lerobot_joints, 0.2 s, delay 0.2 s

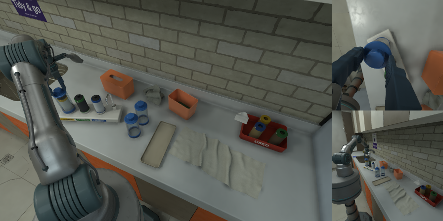R joints -61 58 59 0 63 162, 381 631 210, 0 0 -100, 98 -20 0, 55. Torso joints 391. Base. Camera 49 -263 901, 56 33 -76, 53 -85 1
{"j1.pos": -61.0, "j2.pos": 58.4, "j3.pos": 58.5, "j4.pos": -0.1, "j5.pos": 63.1, "j6.pos": 162.4, "grip.pos": 62, "t1.pos": 390.7, "forward.pos": 0.0, "left.pos": 0.0, "turn_left.pos": 0.0}

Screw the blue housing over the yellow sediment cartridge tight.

{"j1.pos": -61.6, "j2.pos": 60.4, "j3.pos": 54.6, "j4.pos": -0.3, "j5.pos": 64.7, "j6.pos": 136.4, "grip.pos": 61, "t1.pos": 390.7, "forward.pos": 0.1, "left.pos": -0.1, "turn_left.pos": 0.0}
